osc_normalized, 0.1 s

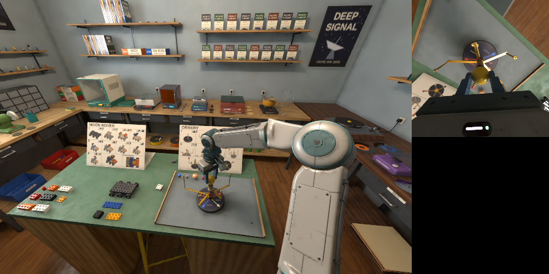R 510 158 177, 0 0 -100, -60 80 0, 40. Base. Camera 13 155 717, 85 5 -53, 5 -100 0

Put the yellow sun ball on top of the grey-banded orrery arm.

[-0.003, -0.003, 0.000, 0.002, 0.000, -0.013, 0.98, 0.000, 0.000, 0.000]
